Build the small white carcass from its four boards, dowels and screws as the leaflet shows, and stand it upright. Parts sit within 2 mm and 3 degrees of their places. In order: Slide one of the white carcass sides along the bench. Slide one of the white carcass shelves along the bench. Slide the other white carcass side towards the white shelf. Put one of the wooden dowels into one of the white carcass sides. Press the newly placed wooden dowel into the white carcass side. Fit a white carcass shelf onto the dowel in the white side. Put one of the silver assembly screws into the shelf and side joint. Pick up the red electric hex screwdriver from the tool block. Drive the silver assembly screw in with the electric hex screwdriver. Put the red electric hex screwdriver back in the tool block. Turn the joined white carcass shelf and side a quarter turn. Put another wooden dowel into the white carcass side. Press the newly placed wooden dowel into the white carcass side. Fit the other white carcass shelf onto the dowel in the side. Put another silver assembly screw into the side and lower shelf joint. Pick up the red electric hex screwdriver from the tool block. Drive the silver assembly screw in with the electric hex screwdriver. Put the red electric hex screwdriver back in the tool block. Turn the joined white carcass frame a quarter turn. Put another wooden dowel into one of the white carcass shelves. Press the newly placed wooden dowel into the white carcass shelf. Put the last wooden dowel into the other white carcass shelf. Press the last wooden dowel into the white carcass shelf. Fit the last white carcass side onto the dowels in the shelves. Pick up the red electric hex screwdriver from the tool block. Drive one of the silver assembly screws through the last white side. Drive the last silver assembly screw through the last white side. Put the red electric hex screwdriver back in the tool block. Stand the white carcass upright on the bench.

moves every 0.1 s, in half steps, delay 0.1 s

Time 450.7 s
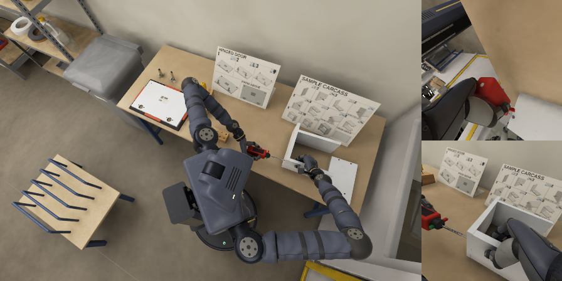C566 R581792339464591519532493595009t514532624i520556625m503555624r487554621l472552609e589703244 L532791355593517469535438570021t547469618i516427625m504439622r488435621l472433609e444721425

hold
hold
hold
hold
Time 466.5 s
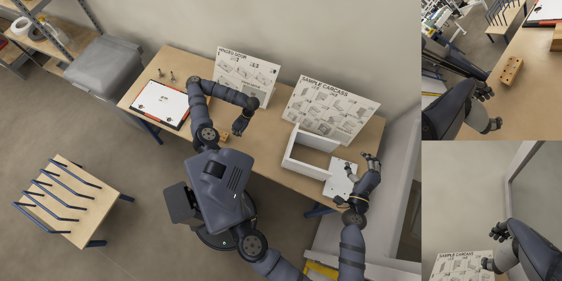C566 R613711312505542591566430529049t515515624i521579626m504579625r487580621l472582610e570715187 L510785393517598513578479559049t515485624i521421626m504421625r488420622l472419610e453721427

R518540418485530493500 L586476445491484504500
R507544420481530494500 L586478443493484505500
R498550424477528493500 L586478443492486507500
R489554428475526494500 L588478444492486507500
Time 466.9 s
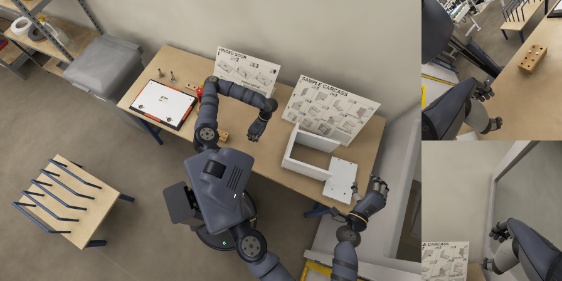C566 R619720294529551581568429520049t515515624i521579626m504579625r487580621l472582610e558713176 L529780381511599509570486570049t515485624i521421626m504421625r488420622l472419610e475725427

R480560434474522498500 L589482442493488505500
R472562443471520502500 L587484439495488503500
R467560456471516504500 L585486439495490505500
R466554470474512507500 L585488439495490505500
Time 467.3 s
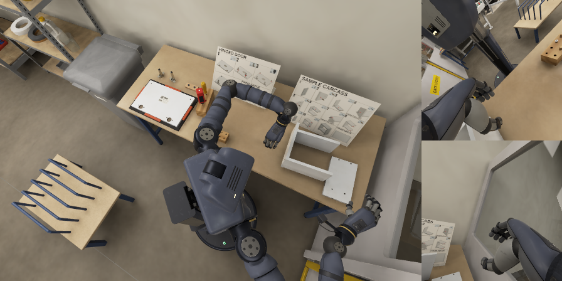C566 R615733278543565563570432522049t515515624i521579626m504579625r487580621l472582610e546715168 L549775368505600505563493577049t515485624i521421626m504421625r488420622l472419610e497728421

R475540482482508506500 L585492439497490503500
R487518493 L584496436498492502500
R496504499498500502500 L584502436498494502500
L584506436498494502500
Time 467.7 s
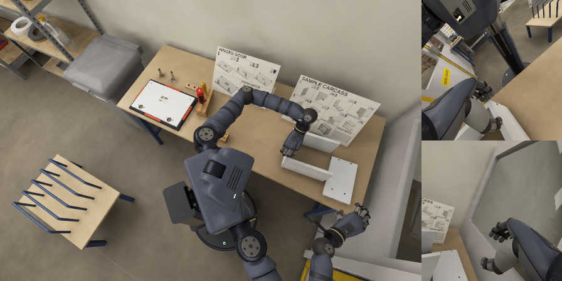C566 R610742273544574551574438526049t515515624i521579626m504579625r487580621l472582610e543715166 L568773354501600502557498582049t515485624i521421626m504421625r488420622l472419610e517728409

R502498500 L582508434500494500500
L580512434500494498500
L574516441500496498500
L565516449500498498500
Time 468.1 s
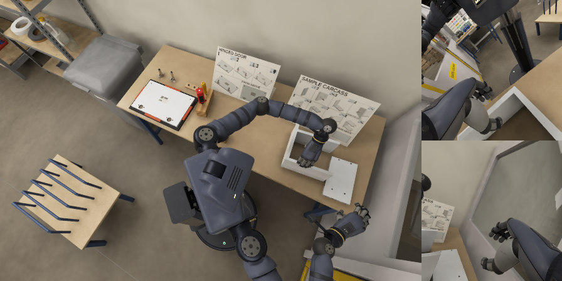C566 R610742273544574551574438527049t515515624i521579626m504579625r487580621l472582610e543715166 L586775339499600501553500585049t515485624i521421626m504421625r488420622l472419610e533728391

L543512464
L518506485
L504502501
hold
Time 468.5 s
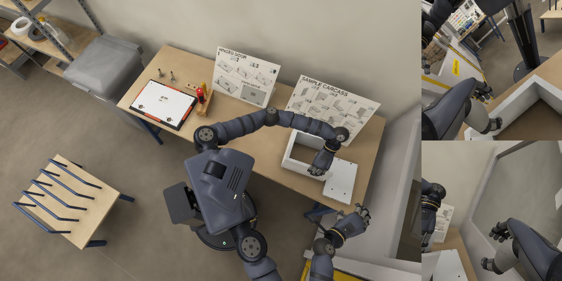C566 R610742273544574551574438526049t515515624i521579626m504579625r487580621l472582610e543715166 L596778331499600501553499585049t515485624i521421626m504421625r488420622l472419610e540728378

hold
hold
hold
L502502502
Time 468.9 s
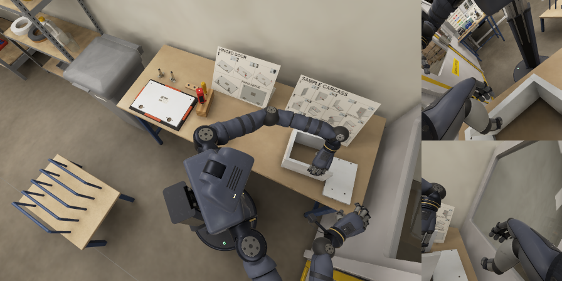C566 R610742273544574551574438527049t515515624i521579626m504579625r487580621l472582610e543715166 L596778332500600501553499585049t515485624i521421626m504421625r488420622l472419610e540728378

R500500500
hold
hold
L498526498500498500500
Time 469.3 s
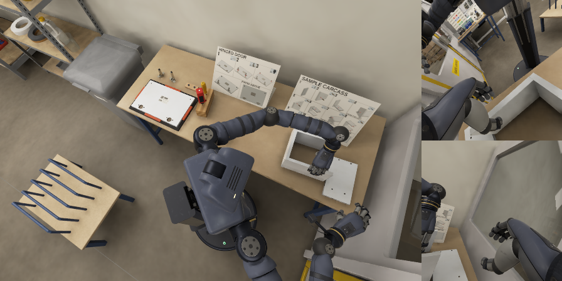C566 R610742273544574551574438527049t515515624i521579626m504579625r487580621l472582610e543715166 L596778332500600501553499585049t515485624i521421626m504421625r488420622l472419610e540728378

L497550497
L498560500
L500558502
L500552500
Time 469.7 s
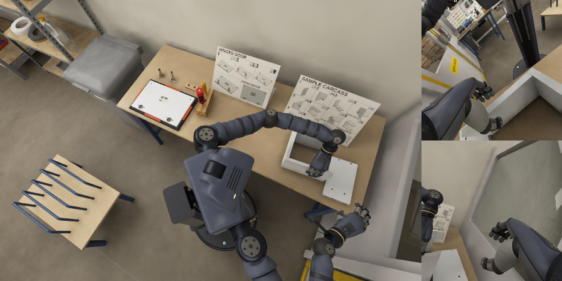C566 R610742273544574551574438527049t515515624i521579626m504579625r487580621l472582610e543715166 L596787332500600501552499585049t515485624i521421626m504421625r488420622l472419610e540732377

L500544500
L500536500
L500530500
L500516502
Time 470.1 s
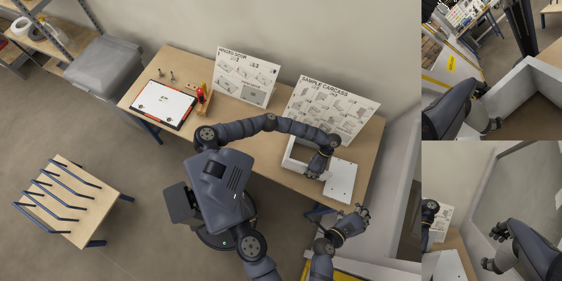C566 R610742273544574551574438527049t515515624i521579626m504579625r487580621l472582610e543715166 L596797332500600501552499586049t515485624i521421626m504421625r488420622l472419610e539737375

L500504500
hold
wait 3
Lt500495500i500505500m500505500r500505500l500503500
hold
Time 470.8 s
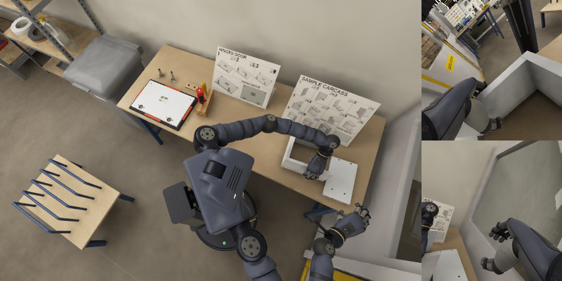C566 R610742273544574551574438527049t515515624i521579626m504579625r487580621l472582610e543715166 L596799332500600501552499586049t515485624i521421626m504421625r488420622l472419610e539738374

Lt500495500i500505500m500505500r500505500l500504500
Lt500496500i500506500m500505500r500505500l500504500
Lt500496500i500506500m500505500r500505500l500504500
Li500506500m500505500r500505500l500504500
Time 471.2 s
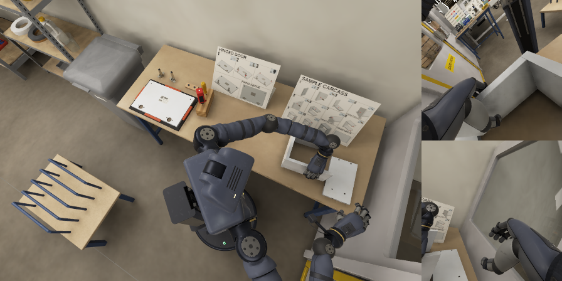C566 R610742273544574551574438527049t515515624i521579626m504579625r487580621l472582610e543715166 L596799332500600501552499586037t515480624i521427626m504428625r488426622l472423610e539738374

Lt500496500i500506500m500505500r500505500l500504500
Lt500496500i500506500m500505500r500505500l500504500
Lt500496500i500506500m500505500r500505500l500505500
Lt500496500i500506500m500505500r500505500l500505500
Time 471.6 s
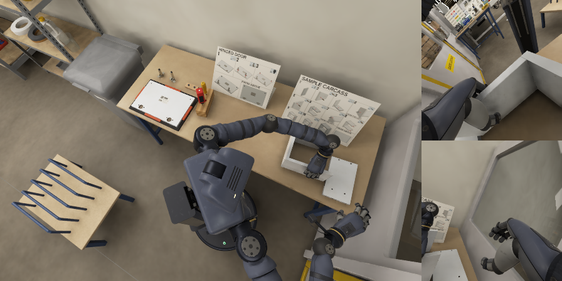C566 R610742273544574551574438527049t515515624i521579626m504579625r487580621l472582610e543715166 L596799332500600501552499586026t515475624i521435626m504434625r488433622l472428610e539738374

Lt500496500i500506500m500505500r500505500l500506500
Lt500496500i500501499m500505500r500505500l500506500
L500500502t500496500i500500499m500505500r500505500l501506500
Lt500496500m500505500r500505500l501506500
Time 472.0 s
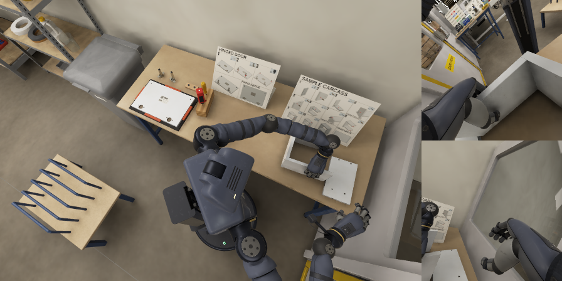C566 R610742273544574551574438526049t515515624i521579626m504579625r487580621l472582610e543715166 L596799331500600501552499586016t515471624i521440626m504440625r488439622l472436610e539738374

Lt500495500m500500499r500505500l500506500
Lt501492498i500505499m500503499l500505500
Lt503473489i499515495m500509496r500504498
Lt506459477i499523489m501514493r501507497
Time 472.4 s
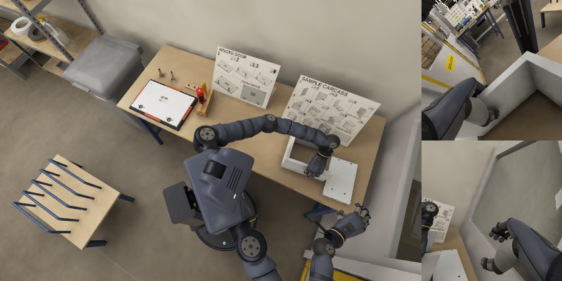C566 R610742273544574551574438526049t515515624i521579626m504579625r487580621l472582610e543715166 L596799332500600501552499585013t515468625i521439625m504441626r488444622l472443610e539738374

Lt506455473i499526488m501515492r501508496
Lt506455473i499527487m501517492l500502500
Lt506456473
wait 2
L498496502499498496500
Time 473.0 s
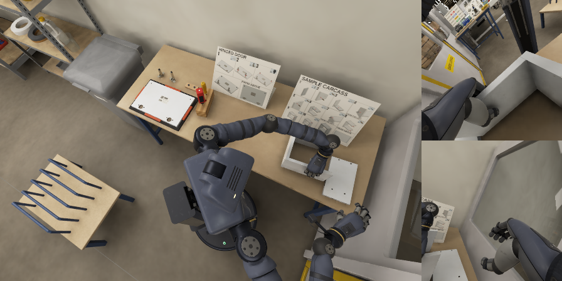C566 R610742273544574551574438527049t515515624i521579626m504579625r487580621l472582610e543715166 L596799332500600501552499585009t515466624i520441625m503443626r488444622l472446610e539738374

L493492503496498491500
L489484506494500489500
L482474508492500482500
L475468511489498475500
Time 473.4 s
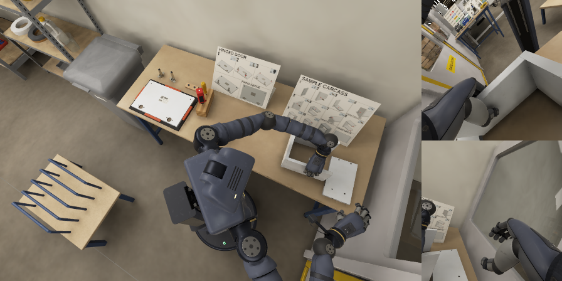C566 R610742273544574551574438527049t515515624i521579626m504579625r487580621l472582610e543715166 L595798332505600499552498585009t515466624i520440625m503442626r488444622l472446610e537738380

L468466514486498472500
L464462517485500468500
L459464518485500466500
L457468517485498466500
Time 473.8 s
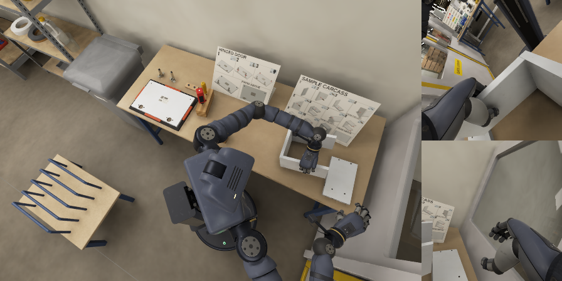C566 R610742273544574551574438527049t515515624i521579626m504579625r487580621l472582610e543715166 L589791334526596490552495585009t515466624i520440625m503443626r488444622l472446610e525739397

L455474519485498468500
L453476520483500468500
L453480520483500466500
L453486520485500466500
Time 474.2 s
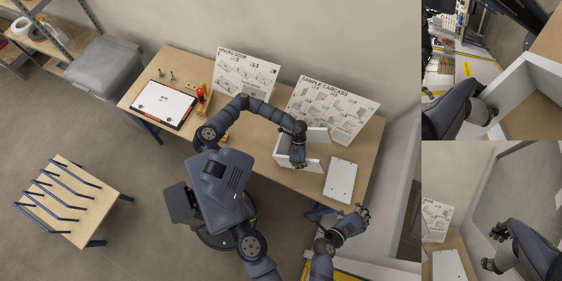C566 R610742273544574551574438527049t515515624i521579626m504579625r487580621l472582610e543715166 L581785338549585480550492586009t515466624i520441625m503443626r488444622l472446610e507741411

L451490520485500468500
L451494520485500468500
L451498520485498468500
L451502520485498468500t505456473m502517491r501507497l499501499
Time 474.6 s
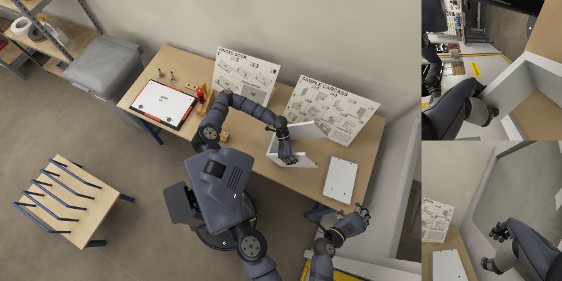C566 R610742273544574551574438527049t515515624i521579626m504579625r487580621l472582610e543715166 L571781342569566471547488587009t515466624i520441625m503443626r488444622l472446610e486744420

L453506520485500466500
L453510520483500466500
L455512519483500468500
L457512519486500468500
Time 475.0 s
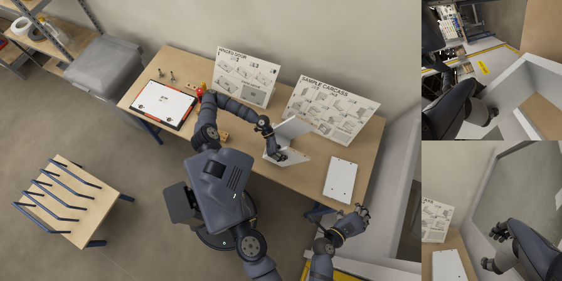C566 R610742273544574551574438527049t515515624i521579626m504579625r487580621l472582610e543715166 L560782347584542465544487589009t515465624i520440625m500443625r487445621l471446609e465745422

L459514518488500471500
L462516516488502473500t504457474i500528486m505517491r501505498
L466516515487502475500
L473516512489500477500
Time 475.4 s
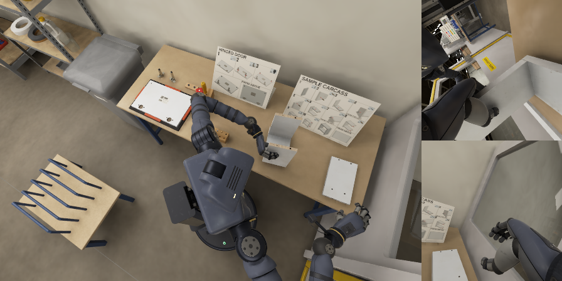C566 R610742273544574551574438527049t515515624i521579626m504579625r487580621l472582610e543715166 L552784350591518462541486590008t516465624i520439626m500443625r488445621l471446609e449748419

L477514509492500482500
L484512507493500486500t503457474m505518490r501506497
L490506506496500491500
L495502503
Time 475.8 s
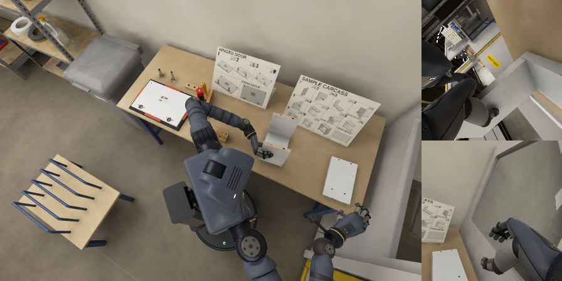C566 R610742273544574551574438527049t515515624i521579626m504579625r487580621l472582610e543715166 L547787353592502461539486591009t515466624i521440625m501443625r488444622l471446609e442752416

L498502502498500500500
hold
hold
L500498500500500500500
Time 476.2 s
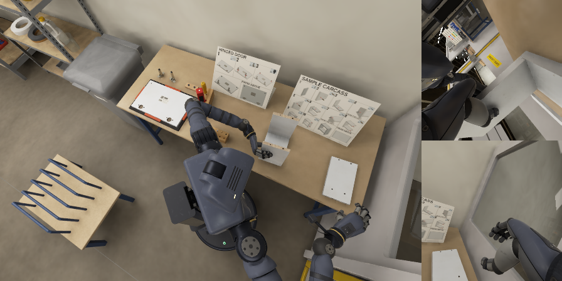C566 R610742273544574551574438526049t515515624i521579626m504579625r487580621l472582610e543715166 L546787353592500461539486591009t515466624i521441625m502443626r488444621l471446609e441752415

hold
hold
Li499526487l502501500
L500498500500500500500
hold
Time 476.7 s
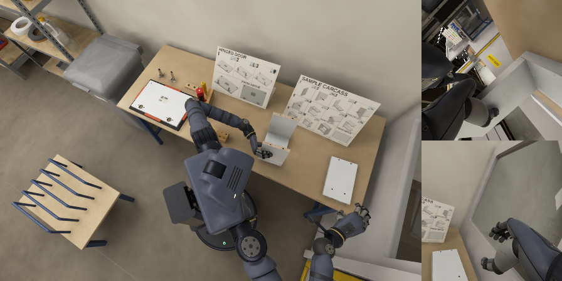C566 R610742273544574551574438527049t515515624i521579626m504579625r487580621l472582610e543715166 L546787353592501461539485591009t515466624i521441625m502443626r488444621l471446609e441752415

hold
hold
L500500500t501467484i500519492m503514493r500504498l500501500
Lt500490497i500506498m501504498r500501500l500501500
Lt500501500i500499500m499499500r500499500l500499500
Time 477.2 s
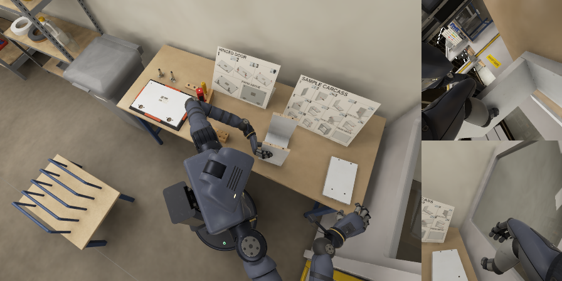C566 R610742273544574551574438527049t515515624i521579626m504579625r487580621l472582610e543715166 L546787353592501461539485591009t515466624i520441625m503443626r487444621l472446609e442752415

Lt500502500i500498500m498498500r500498500l500497500
Lt500502500i500497500m499497500r500496500
L500500500t500504500i500496500m500495500r500495500l500494500
Lt500511500i500486500m500488499r500486500l500485500
